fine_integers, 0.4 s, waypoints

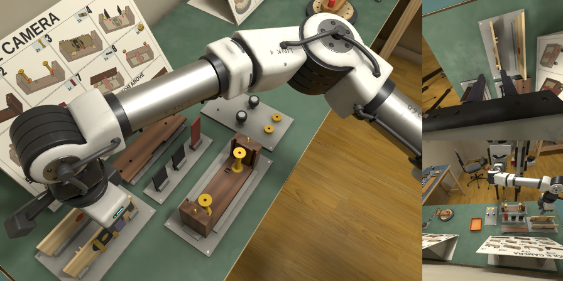R 621 445 119, -1 -1 -100, 94 34 -1, 34. Camera 381 416 636, 43 -31 -85, -58 -81 1
62058,44462,11932,-17988,-25731,172,3432

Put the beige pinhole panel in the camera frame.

63045,47170,9445,-18120,-25663,18,3732
